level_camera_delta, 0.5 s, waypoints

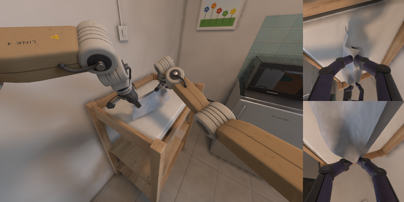R 89 279 598, 15 70 69, -78 -34 52, 0, tips 0 -5 146, 0 8 148. L -79 277 397, 10 83 55, -74 -31 60, 0, tips 0 8 145, 0 -7 146. Head -10 33. Camera 1304, 0 55 84, 100 0 0

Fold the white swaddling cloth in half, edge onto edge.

R500500500t500515493i500475486 L500500500t500487493i500519490
